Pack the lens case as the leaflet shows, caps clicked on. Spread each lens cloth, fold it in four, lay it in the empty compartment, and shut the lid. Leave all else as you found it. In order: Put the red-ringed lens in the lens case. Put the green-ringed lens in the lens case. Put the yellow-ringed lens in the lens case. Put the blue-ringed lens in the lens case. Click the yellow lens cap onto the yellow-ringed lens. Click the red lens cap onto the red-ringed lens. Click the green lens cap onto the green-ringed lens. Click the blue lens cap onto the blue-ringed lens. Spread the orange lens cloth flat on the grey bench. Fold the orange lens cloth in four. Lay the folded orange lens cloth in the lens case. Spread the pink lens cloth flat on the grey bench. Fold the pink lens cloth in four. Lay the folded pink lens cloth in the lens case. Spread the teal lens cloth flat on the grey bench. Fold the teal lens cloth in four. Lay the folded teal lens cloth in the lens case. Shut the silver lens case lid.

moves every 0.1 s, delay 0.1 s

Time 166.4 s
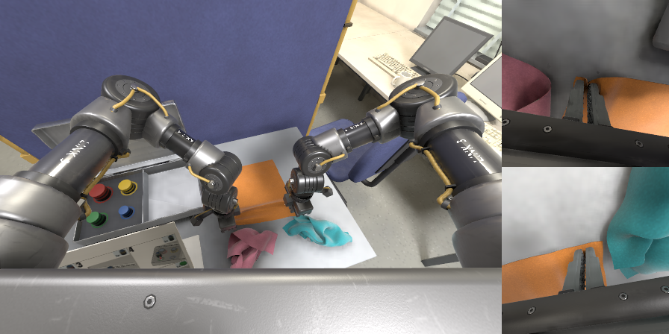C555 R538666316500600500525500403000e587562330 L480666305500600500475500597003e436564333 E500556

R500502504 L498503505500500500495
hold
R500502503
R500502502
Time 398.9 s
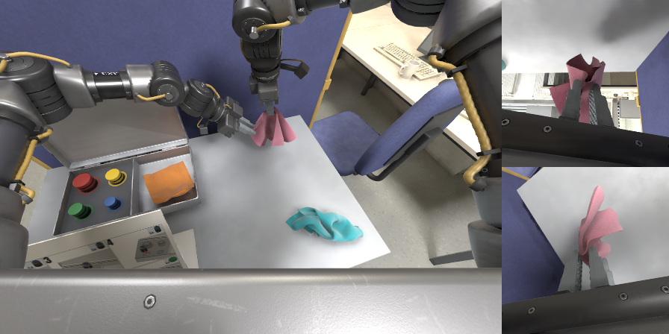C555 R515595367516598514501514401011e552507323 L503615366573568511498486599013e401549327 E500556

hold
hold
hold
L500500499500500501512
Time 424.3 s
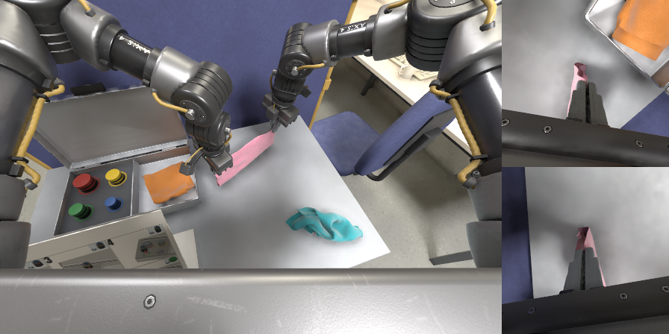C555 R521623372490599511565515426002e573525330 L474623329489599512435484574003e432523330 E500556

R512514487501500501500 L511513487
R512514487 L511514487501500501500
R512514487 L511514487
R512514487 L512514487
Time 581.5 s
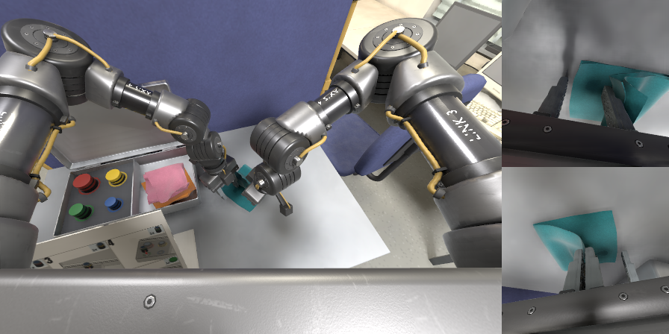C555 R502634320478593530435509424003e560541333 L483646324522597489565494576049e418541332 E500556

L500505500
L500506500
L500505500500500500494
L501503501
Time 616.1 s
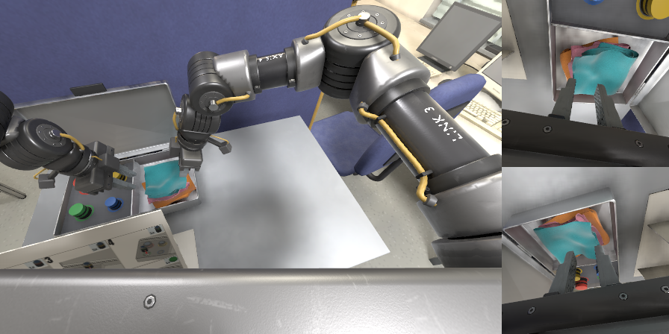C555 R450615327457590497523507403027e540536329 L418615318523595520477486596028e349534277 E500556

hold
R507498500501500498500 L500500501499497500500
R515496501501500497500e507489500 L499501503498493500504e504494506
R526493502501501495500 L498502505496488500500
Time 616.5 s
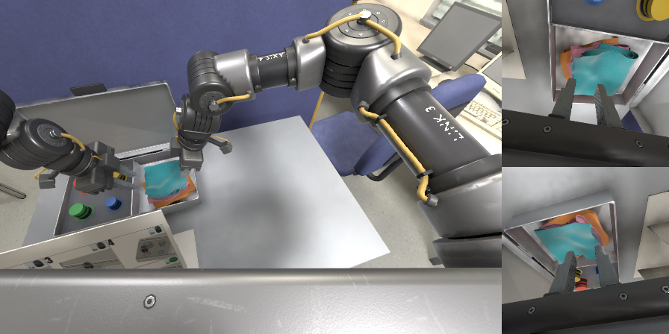C555 R452614327458591497523508403027e540536329 L418615318523595520474486596028e349534278 E500556

R535492502500501494500 L497501507495485501500
R539491502500502493500 L497501508495482501500
R539491502500502493500 L497501508494481501500
R538491502501501493500 L496502508494481500500
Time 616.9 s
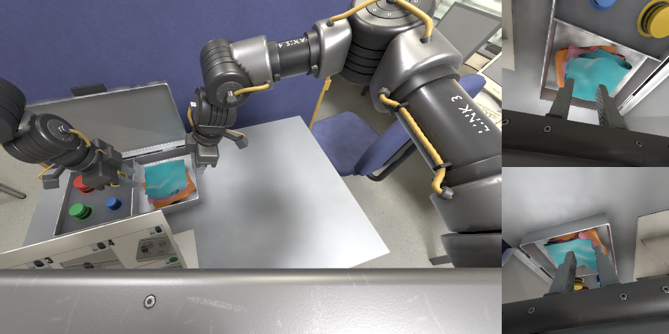C555 R466611327467594499521506403027e549529330 L416616321517597517452493588032e352531283 E500556

R538491502501501493500e522482499 L496502508494481500500
R539491501501501493500e521482498 L496502507494480500504
R538491501501502493500e519482497 L496502507494480501500
R530493501500501494500 L497503507494480501500
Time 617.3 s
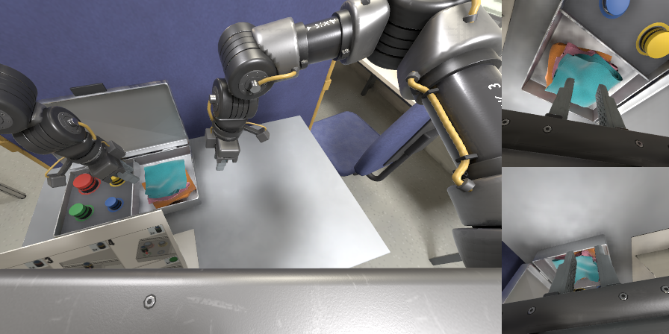C555 R479608328474597500521506402027e555524329 L415617323514598514433499575033e354530286 E500556

R520495501500501496500 L498505506495481501500
R509498500 L498507506496480500500
R503499500500500499500 L498508505496480500500e507499510
L498509504496480500500e508498510
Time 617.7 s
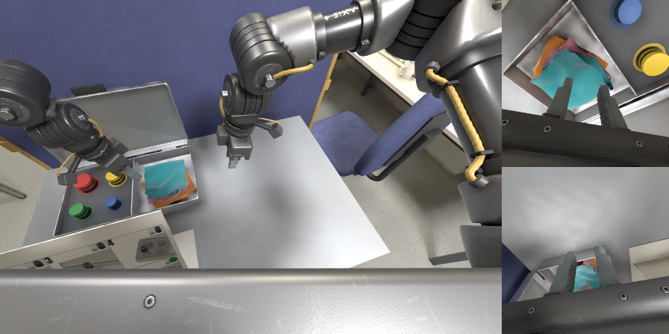C555 R486606328479598501520505402027e560520329 L414619326510599510414503551036e358529291 E500556

L499510503496480501504e506500510
R500500500 L499510503496480501500e506504510
L499510504496480500500e506503509
L499510504496481500500e506504509
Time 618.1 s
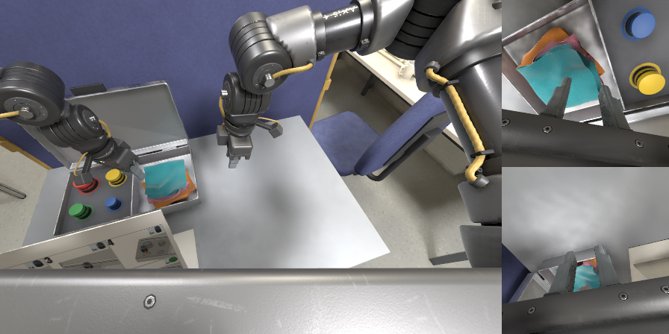C555 R486606328479598501520505402027e560520329 L413623327507600507405505529040e360529294 E500556

L499510504496481500500e506504509
L500510503497482501500
L500508503497484501500
L500507502498488500500
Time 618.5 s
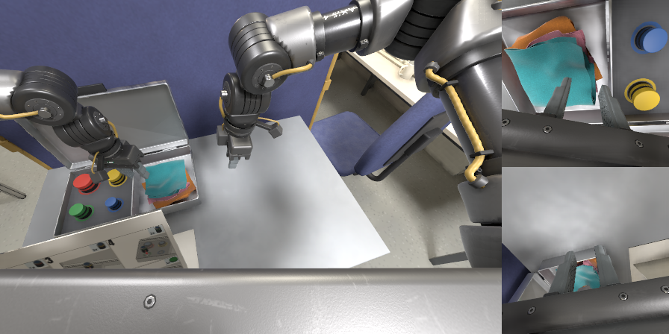C555 R486606328479598501520505402027e560520329 L413627329505600503400505502040e363531299 E500556

L500504502499491500500
hold
L500500500
hold
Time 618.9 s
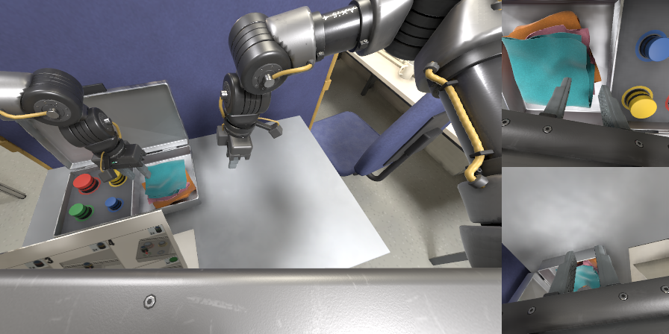C555 R486606328479598501520505402027e560520329 L413628329505600502400505494040e363532300 E500556

hold
R497501500500500501504 L501500499500504500500
R494503499 L502499498501508500500
R490504499500500502500 L503498497503513500500
R488505499501500503500 L503497496504517500504
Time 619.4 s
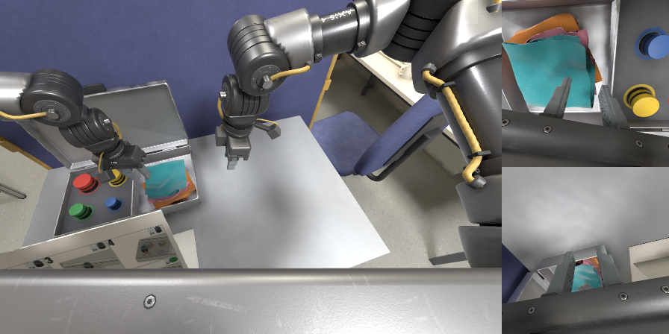C555 R485607328478598501520505402031e559521329 L413628329505600503400505501040e363532299 E500556

R486506499501500503500 L503496495504519500500
R485507499501499503500 L504496495504520500500
R485507499501499503500 L504496495504520500500
R485507499501500503503 L505496495504519500500e495496494
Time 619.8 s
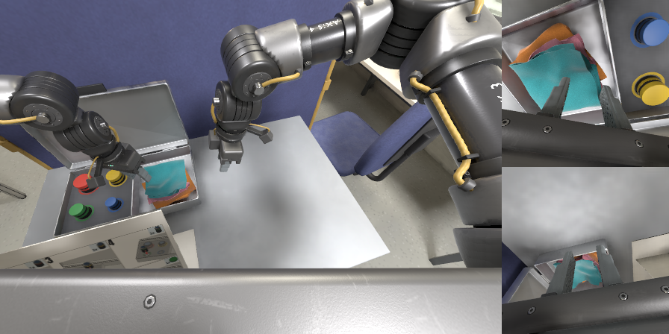C555 R479609328474597502520507402031e556524330 L415627327506600507404504526044e362532298 E500556

R485507499501500504500 L504496496504519500500
R484507498501500504504 L505496495504519500500
R484507498500499504500 L505497495504520500500
R484507499501499503500 L505498495505520500500
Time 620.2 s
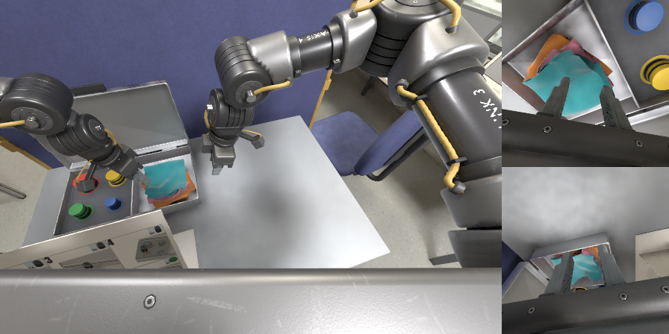C555 R473612327470595503520509402035e553527330 L416625325508599511414502551044e360531295 E500556

R485507499501500503500 L505500495505519500500
R485507498501500503503 L505501494505519501500
R485507499500500504500 L506503494505519502500
R485507500501500504500e492507500 L506504494505519502500
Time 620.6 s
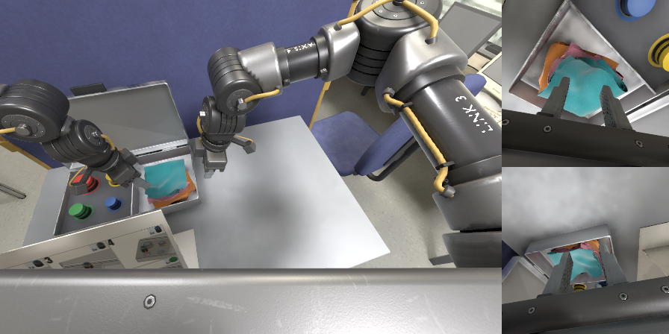C555 R467615327466594503520511403038e550531330 L418625323511598515430497571044e359533294 E500556

R485507499501500504500 L507504494506519502500
R485507498501499503503 L506504494506519502504
R485507499501499503500 L506504493506519502500e499503499
R485507499501500503500 L506504494505519502500
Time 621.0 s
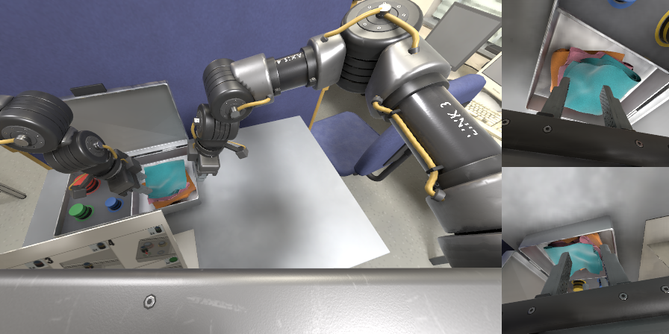C555 R461618327462592504520513403041e547534330 L421627321513597519451489586044e358535293 E500556

R485507499500500504500 L506505495505519502500
R485507499500500504503 L506508495505518502500
R484507499501500504500 L505514496504513501500
R484507498501500503500 L503519497
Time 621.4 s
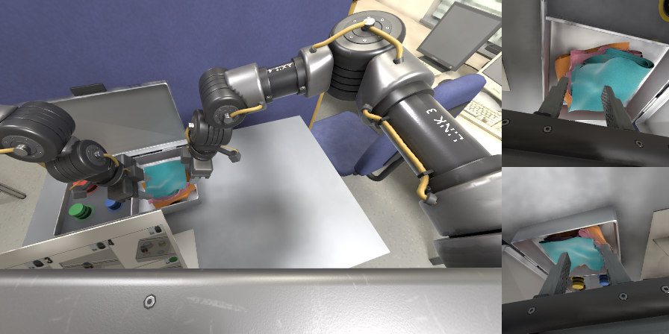C555 R455620326457590504520514403044e544538330 L423629319515596522474482595048e357537293 E500556

R484506498501499503500 L501519499501502500500
R485506499501499503503 L500515500501500500503
R487506499501500503500 L500512500
R489505499501500503500 L500510500500500500492
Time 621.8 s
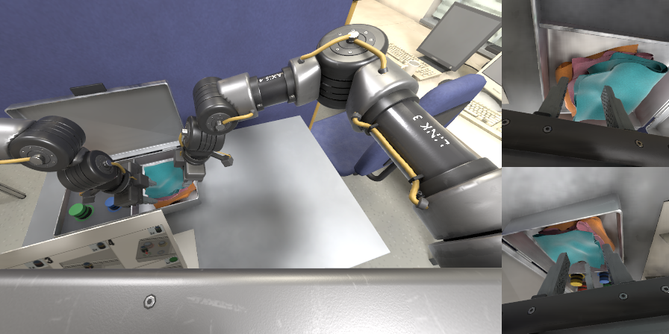C555 R449623326453588505520516403047e539543329 L423637319516596524477480595051e357543294 E500556

R491503499 L500507501
R493503500500500502500 L499503503500500500484
L500501503
L500501503500500500494
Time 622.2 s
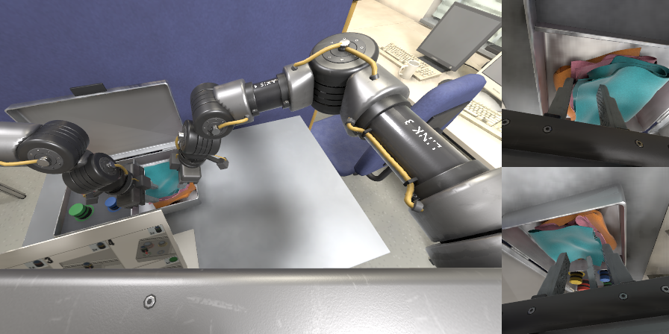C555 R446625326451587506520517403047e538545329 L423639319516596523477481595034e357545294 E500556

L500501503
L499500504500500500490
L499500504500500500490
L499500503500500500497
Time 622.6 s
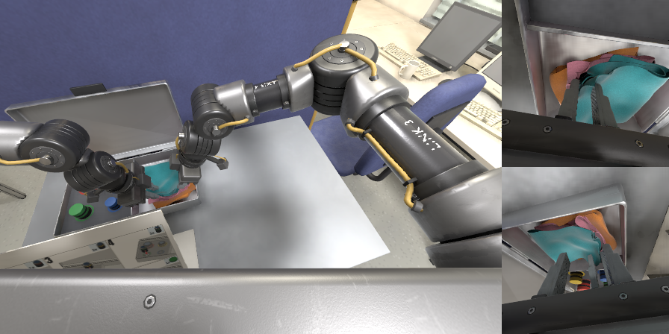C555 R446625326451587506519517403047e538545329 L423639321516596523477481595018e357545294 E500556

L499501503
L499500503500500500491
L499500503
L499500504500500500497
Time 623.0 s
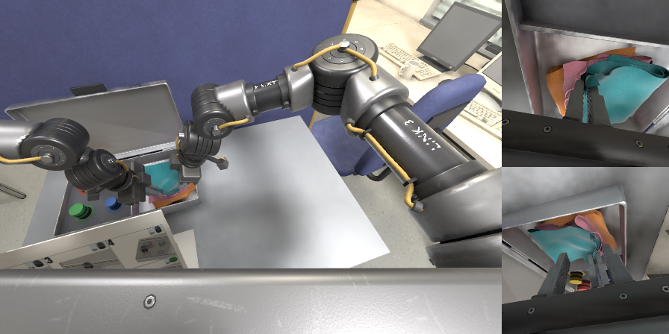C555 R446625326451587506519517403047e538545329 L422639322516596523477481595007e357545294 E500556

L499501504
L500501504
L500500502
L500498501
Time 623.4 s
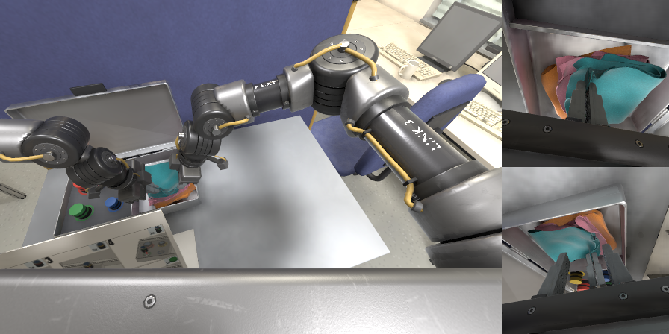C555 R446625326451587506519517403047e538545329 L422639323516596523477481595003e357545294 E500556

hold
L500498500
L500496501
L500493502
